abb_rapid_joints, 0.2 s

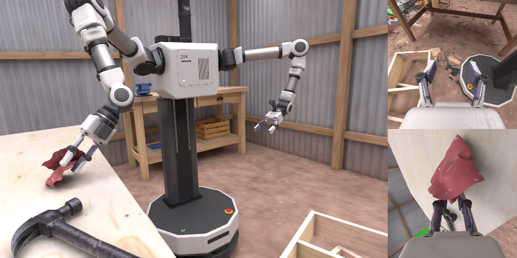R joints 126 41 107 60 57 -120, 494 -606 835, 15 -70 -70, -15 68 -72, 22. L joints 105 51 119 58 -44 -11, 340 252 757, 15 -89 -43, -99 -17 0, 70. Torso joints 607. Camera 1146 -615 1035, -84 49 -22, 51 86 -6
T_ROB_R: MoveAbsJ [126.3,41.1,106.9,59.8,56.6,-120.4], vmax, fine, tool0;
T_ROB_R: g_MoveTo 21.6;
T_ROB_L: MoveAbsJ [105.0,51.1,119.1,58.4,-43.7,-11.2], vmax, fine, tool0;
T_ROB_L: g_MoveTo 70.1;
Set_torso [607.4];

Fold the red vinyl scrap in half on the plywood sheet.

T_ROB_R: MoveAbsJ [126.5,39.8,108.6,60.2,57.0,-118.8], vmax, fine, tool0;
